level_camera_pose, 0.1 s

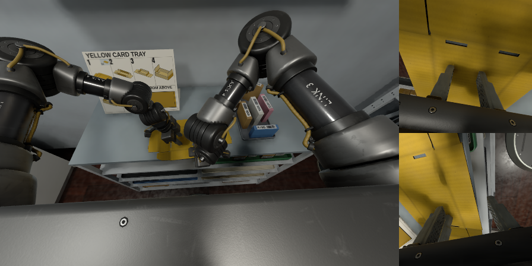R -17 540 232, -24 92 31, 9 34 -93, 70. L -98 570 321, 34 94 3, -8 -1 100, 39. Base. Head -3 58. Camera 588, 0 85 53, 100 0 0
R496635308476592531509534407070 L476643330534594503492499600039 B500500500 E500500

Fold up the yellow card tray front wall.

R496638309476592531509534406070 L476645329534594503492500600040
